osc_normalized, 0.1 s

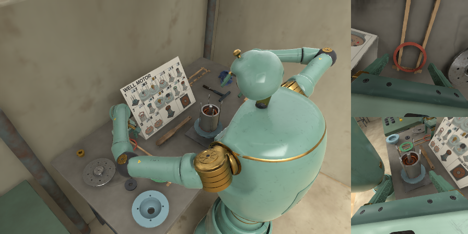R 349 -257 236, 6 82 -57, 100 -7 0, 100. L 599 240 36, 0 0 -100, -10 99 0, 105. Base. Camera -113 577 952, 51 -49 -70, -70 -71 -1

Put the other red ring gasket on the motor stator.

[0.000, 0.000, 0.000, 0.000, 0.000, 0.000, -0.82, 0.001, 0.000, -0.027, 0.000, 0.000, 0.000, -0.96, 0.000, 0.000, 0.000]
